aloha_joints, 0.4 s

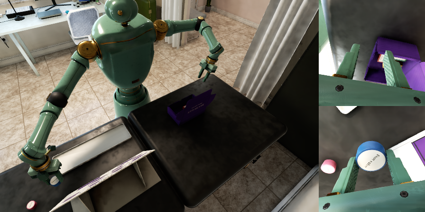R joints 59 53 -17 47 80 -99 26, 562 -642 756, 19 -7 -98, 34 94 0, 46. L joints 74 86 -69 110 131 -87 -46, 432 385 819, 0 -37 -93, 100 -1 0, 40. Torso joints 199. Base. Camera 1069 -366 1578, -57 35 -74, 54 84 -2
[1.288, 1.500, -1.205, 1.914, 2.283, -1.518, -0.801, 0.37, 1.038, 0.928, -0.296, 0.821, 1.399, -1.731, 0.449, 0.42, 0.199, 0.000, 0.000, 0.000]

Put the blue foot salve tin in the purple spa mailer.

[1.288, 1.499, -1.205, 1.913, 2.283, -1.518, -0.801, 0.37, 0.823, 0.974, -0.272, 1.222, 1.503, -1.821, 0.742, 0.33, 0.199, 0.000, 0.000, 0.000]
